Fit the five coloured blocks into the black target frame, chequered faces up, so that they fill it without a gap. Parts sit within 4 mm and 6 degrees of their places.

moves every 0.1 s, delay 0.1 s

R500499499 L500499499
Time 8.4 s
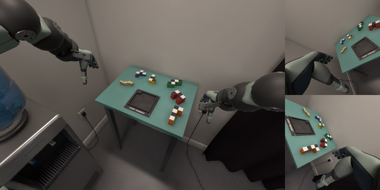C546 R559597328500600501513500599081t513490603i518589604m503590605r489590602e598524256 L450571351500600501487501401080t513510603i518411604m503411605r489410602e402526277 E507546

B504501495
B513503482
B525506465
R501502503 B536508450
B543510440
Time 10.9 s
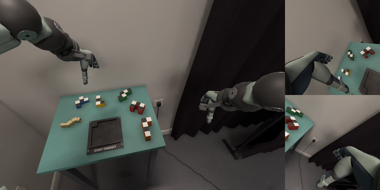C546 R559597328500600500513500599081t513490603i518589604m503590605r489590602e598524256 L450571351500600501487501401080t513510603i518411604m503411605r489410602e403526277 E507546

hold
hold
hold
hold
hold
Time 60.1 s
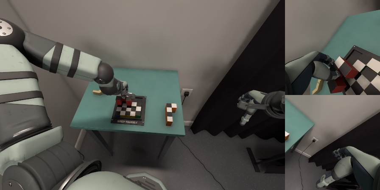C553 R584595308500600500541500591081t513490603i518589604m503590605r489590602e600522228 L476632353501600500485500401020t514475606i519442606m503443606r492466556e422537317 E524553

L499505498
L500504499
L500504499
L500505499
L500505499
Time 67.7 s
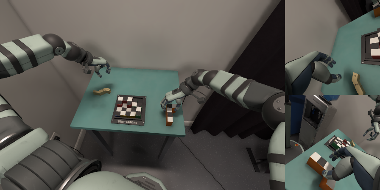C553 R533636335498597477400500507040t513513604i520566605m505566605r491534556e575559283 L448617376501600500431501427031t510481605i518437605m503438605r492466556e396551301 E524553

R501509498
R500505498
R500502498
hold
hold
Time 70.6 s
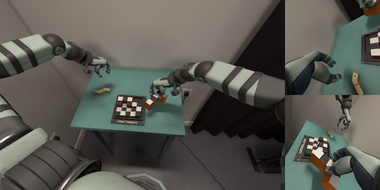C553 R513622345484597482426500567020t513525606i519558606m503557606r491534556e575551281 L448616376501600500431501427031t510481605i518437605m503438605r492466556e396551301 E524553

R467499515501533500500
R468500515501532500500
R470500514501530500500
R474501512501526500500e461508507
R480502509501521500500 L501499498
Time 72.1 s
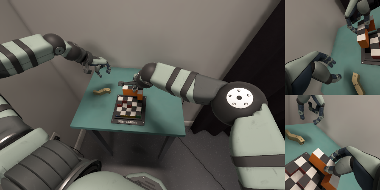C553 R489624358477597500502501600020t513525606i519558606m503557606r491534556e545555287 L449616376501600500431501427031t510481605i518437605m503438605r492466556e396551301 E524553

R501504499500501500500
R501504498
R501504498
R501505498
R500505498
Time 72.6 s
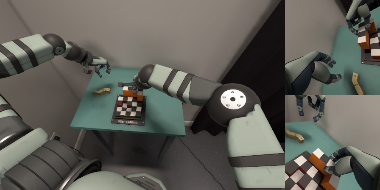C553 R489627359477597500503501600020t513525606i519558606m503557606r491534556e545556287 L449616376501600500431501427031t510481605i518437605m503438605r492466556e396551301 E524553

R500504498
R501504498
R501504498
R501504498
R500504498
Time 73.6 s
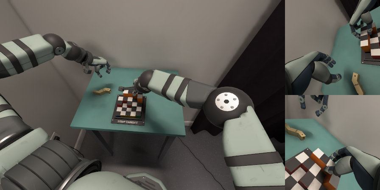C553 R488633358477597500503501600020t513525606i519558606m503557606r491534556e544560288 L449616376501600500431501427031t510481605i518437605m503438605r492466556e396551301 E524553

R501504498
R501504498
R501504499
R501504499
R500504498
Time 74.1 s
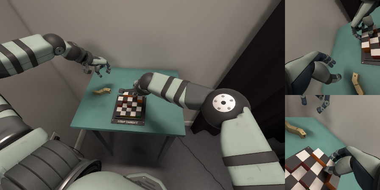C553 R488636358477597500503501600020t513525606i519558606m503557606r491534556e544562288 L449616376501600500431501427031t510481605i518437605m503438605r492466556e396551301 E524553

R500504498
R501503498
R501502498
hold
hold
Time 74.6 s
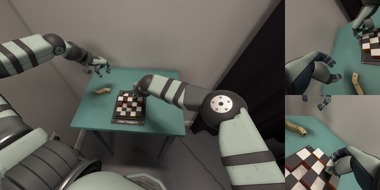C553 R488638358477597500503501600020t513525606i519558606m503557606r491534556e544563288 L449616376501600500431501427031t510481605i518437605m503438605r492466556e396551301 E524553

Rt496489499i500507500m500506500
Rt497489499
Rt498489499m500505499
Rt498491499m500505500
Rt499500500i499499500m500502500
Rt499504499
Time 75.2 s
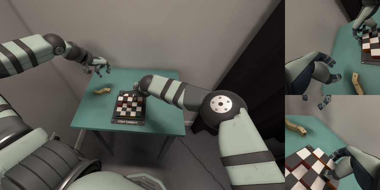C553 R488638358477597500503501600038t510513605i519565606m503563605r491534556e544563288 L449616376501600500431501427031t510481605i518437605m503438605r492466556e396551301 E524553

Rt500506500m500499500
hold
Rt500503500
hold
hold
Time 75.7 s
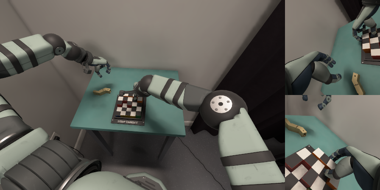C553 R488638358477597500503501600032t510519605i518563606m503563606r491534556e544563288 L449616376501600500431501427031t510481605i518437605m503438605r492466556e396551301 E524553

R501492499t503495500i502501500m502501500
R501483499t503491500i502505500m502505500
R501470499t502489500i501508500m502508500
R501460498t501490500i500509500m501509500
R504452497
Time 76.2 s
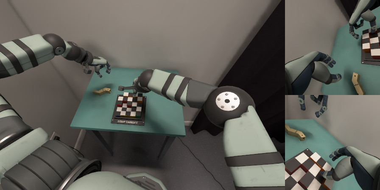C553 R489627358477597500503501600049t512509605i520571606m505571606r491534556e545556287 L449616376501600500431501427031t510481605i518437605m503438605r492466556e396551301 E524553

R508450495i500503499e507473493
R517456491e517476493
R527464487
R537477483
R542489480
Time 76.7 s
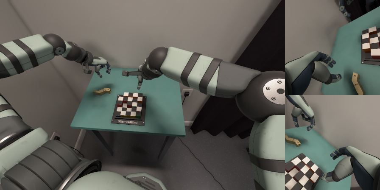C553 R499607354477597500503501600056t513505605i520574605m505574606r491534556e558543282 L449617376501600500431501428031t510481605i518437605m503438605r492466556e397551301 E524553

R538498481
R531503485
R519506490
R511507494
R505505496
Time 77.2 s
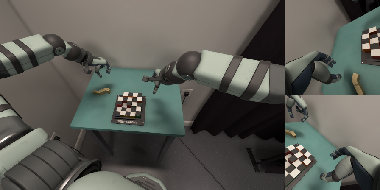C553 R513608347477597500503501600056t513505605i520574605m505574606r491534556e572541278 L448617376501600500431501427031t510481605i518437605m503438605r492466556e396551302 E524553

hold
hold
hold
hold
hold
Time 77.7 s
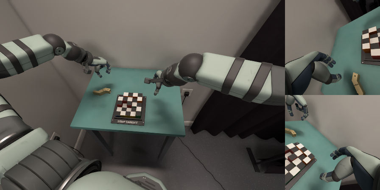C553 R513609347477597500503501600056t513505605i520574605m505574606r491534556e572541278 L448617376501600500431501427031t510481605i518437605m503438605r492466556e396551301 E524553

hold
hold
hold
hold
hold
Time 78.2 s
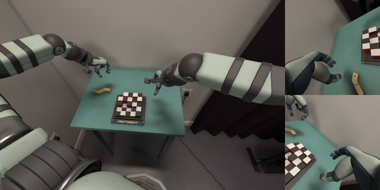C553 R513609347477597500503501600056t513505605i520574605m505574606r491534556e572541278 L448617376501600500431501427031t510481605i518437605m503438605r492466556e396551301 E524553

done
